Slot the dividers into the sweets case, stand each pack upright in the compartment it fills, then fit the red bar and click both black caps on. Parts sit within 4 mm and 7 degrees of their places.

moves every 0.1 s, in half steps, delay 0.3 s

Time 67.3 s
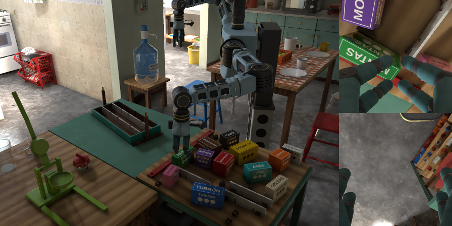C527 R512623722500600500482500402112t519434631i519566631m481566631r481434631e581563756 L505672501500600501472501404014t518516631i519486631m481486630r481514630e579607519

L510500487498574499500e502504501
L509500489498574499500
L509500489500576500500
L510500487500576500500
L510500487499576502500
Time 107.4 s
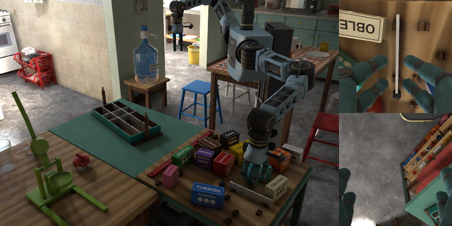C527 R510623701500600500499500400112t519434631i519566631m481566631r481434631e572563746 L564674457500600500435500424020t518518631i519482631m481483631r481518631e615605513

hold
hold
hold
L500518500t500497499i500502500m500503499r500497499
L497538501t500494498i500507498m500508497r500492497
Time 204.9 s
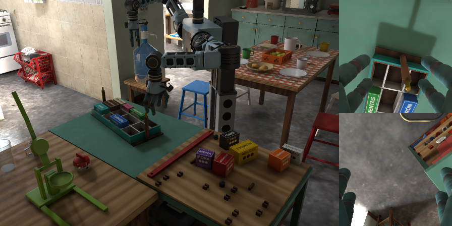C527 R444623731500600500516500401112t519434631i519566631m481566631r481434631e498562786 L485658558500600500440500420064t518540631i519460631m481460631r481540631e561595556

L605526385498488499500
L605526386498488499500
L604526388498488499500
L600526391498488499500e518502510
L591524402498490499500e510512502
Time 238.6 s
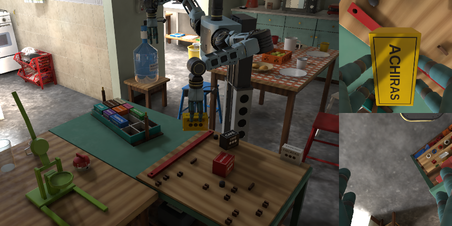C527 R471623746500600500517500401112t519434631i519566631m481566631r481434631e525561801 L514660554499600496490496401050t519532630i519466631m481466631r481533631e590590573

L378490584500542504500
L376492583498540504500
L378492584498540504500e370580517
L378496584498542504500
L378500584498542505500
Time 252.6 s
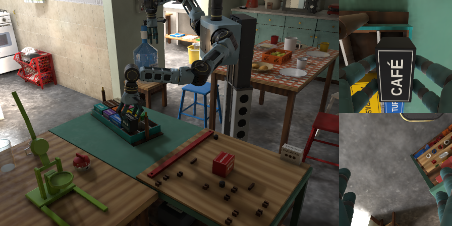C527 R471623746500600500517500401112t519434631i519566631m481566631r481434631e525561801 L448672569488599499422490438038t519527630i519473631m481473630r481527630e530624585

L504514500
L509510500
L513508499
L509510500500500496500
L502516501500500489500
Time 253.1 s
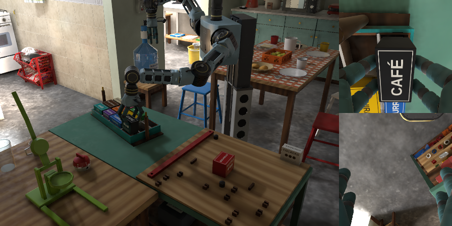C527 R471623746500600500517500401112t519434631i519566631m481566631r481434631e525561801 L449675569488599499422490438038t519527630i519473631m481473630r481527630e531625585

L491524500501500483500
L488530501500500480500
L491530500500500485500
L497526501
L502522501
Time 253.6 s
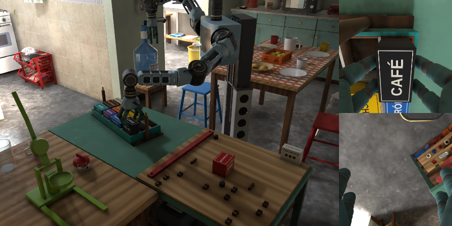C527 R471623747500600500517500401112t519434631i519566631m481566631r481434631e525561801 L448679569497600500422497438038t519527630i519473631m481473630r481527630e524624590

L504518502
hold
hold
hold
Lt500489497i500519494m500518495r500482495
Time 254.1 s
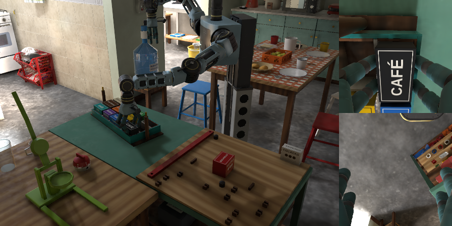C527 R472623747500600500517500401112t519434631i519566631m481566631r481434631e525561801 L448684569500600500421500438038t519527630i519473631m481473630r481527630e521624593

L502500501t500496499i500506499m500506499r500494499
Lt500501500i500499500m500499500r500501500
L502496501t500503500i500497500m500497500r500503500
L504480500t500504500i500496500m500496500r500504500
L509458500
L516426498
L522402494i500498500m500498500r500502500
L527388492t500502500
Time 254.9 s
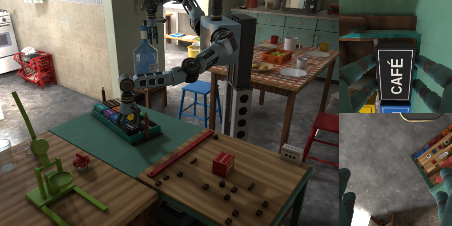C527 R471623746500600500517500401112t519434631i519566631m481566631r481434631e525561801 L448681569500600499422500438047t519531630i519468631m481468631r481531630e522623592

L532388492t500502501
L542408490501498498500
L553434484r500501501
L576466477501496498500
L600488467
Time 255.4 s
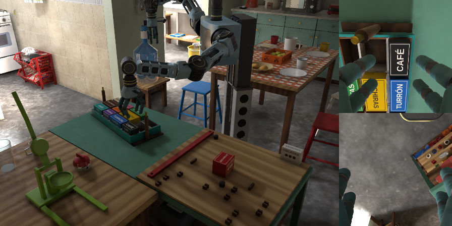C527 R471623747500600500517500401112t519434631i519566631m481566631r481434631e525561801 L455658567500600499422499438051t519534631i519467631m481467631r481533630e528618585

L621504457501496498500
L636510453503496499500
L644512452503496499500
L647512453503496499500
L647512453501496498500
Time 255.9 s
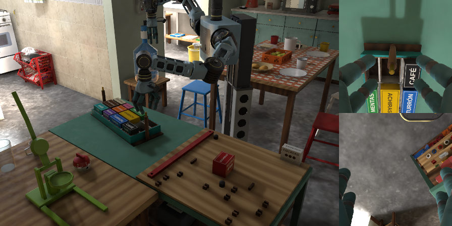C527 R471623746500600500517500401112t519434631i519566631m481566631r481434631e525562801 L475656560499600499423499436051t519534631i519467631m481467631r481534631e549618573

L645510453501496498500
L645510453503494499500
L645510453503494499500
L646510451503494499500e585408540
L646510451501494498500
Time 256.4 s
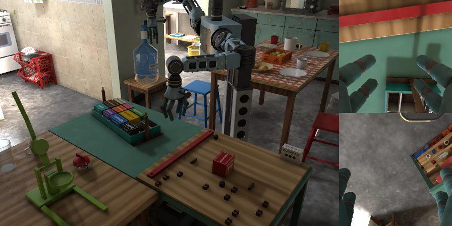C527 R472623746500600500517500401112t519434631i519566631m481566631r481434631e525561801 L510660548499600499426499433051t519534631i519467631m481467631r481534631e581596570

L646510451
L646512451501494498500
L645512453
L645512454501494498500
L645510454e547494532
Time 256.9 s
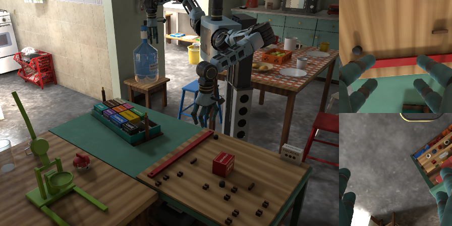C527 R472623746500600500517500401112t519434631i519566631m481566631r481434631e525561801 L542663537500600500428500430051t519534631i519467631m481467631r481534631e597580579

L643510454500496500500
L644512452498496499500
L645512453499494497500
L644512452499494497500
L643512454
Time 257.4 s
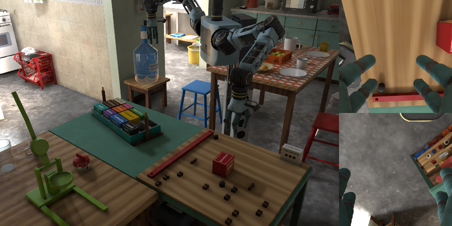C527 R472623746500600500517500401112t519434631i519566631m481566631r481434631e525562801 L573666527499600500431500428051t519534631i519467631m481467631r481534631e608578586

L640512455498496499500e522536501
L635512457499496497500e516544494
L620510461499496497500
L602508466499496497500
L579506474
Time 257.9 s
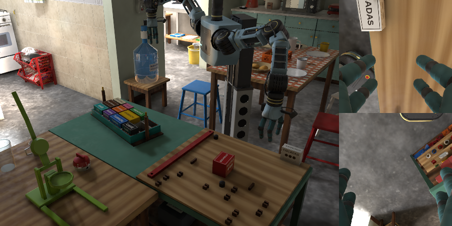C527 R472623746500600500517500401112t519434631i519566631m481566631r481434631e525562801 L602668518499600500433500426051t519534631i519467631m481467631r481534631e613585588

L556502481
L531500490
L515498496
hold
hold
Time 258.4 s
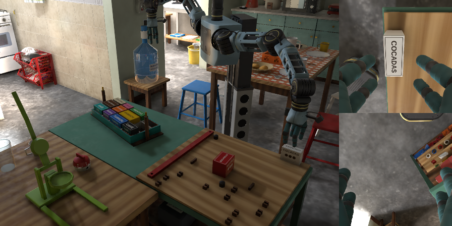C527 R472623746500600500517500401112t519434631i519566631m481566631r481434631e525561801 L619670512500600500434500424051t519534631i519467631m481467631r481534631e612592585

hold
hold
hold
L497498501
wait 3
L498516504t500499500i500501500m500501500r500498500
